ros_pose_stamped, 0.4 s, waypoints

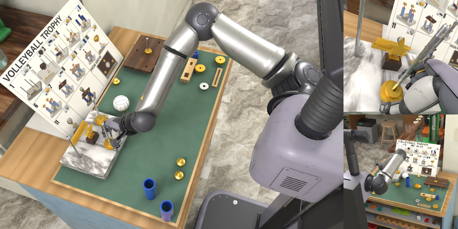R 548 16 58, 19 33 -93, 87 -50 0, 33, tips 13 8 105, 12 70 105, 5 36 62, -8 34 55. Base. Camera 207 372 866, 19 -53 -83, -94 -33 -1
pose: {position: {x: 0.5475, y: 0.0158, z: 0.0585}, orientation: {x: -0.849, y: -0.492, z: -0.165, w: 0.096}}
gripper: {position: 0.0331}
thumb: {thumb_x: 0.0132, thumb_y: 0.0076, thumb_z: 0.1046}
index: {index_x: 0.0120, index_y: 0.0702, index_z: 0.1055}
middle: {middle_x: 0.0054, middle_y: 0.0364, middle_z: 0.0623}
ring: {ring_x: -0.0082, ring_y: 0.0338, ring_z: 0.0553}
base: {forward: 0.0000, left: 0.0000, turn_left: 0.000}

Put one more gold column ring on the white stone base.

pose: {position: {x: 0.5183, y: -0.0604, z: 0.1599}, orientation: {x: -0.853, y: -0.485, z: -0.168, w: 0.095}}
gripper: {position: 0.0333}
thumb: {thumb_x: 0.0130, thumb_y: 0.0077, thumb_z: 0.1046}
index: {index_x: 0.0121, index_y: 0.0704, index_z: 0.1055}
middle: {middle_x: 0.0054, middle_y: 0.0364, middle_z: 0.0624}
ring: {ring_x: -0.0082, ring_y: 0.0338, ring_z: 0.0554}
base: {forward: 0.0000, left: 0.0001, turn_left: 0.000}
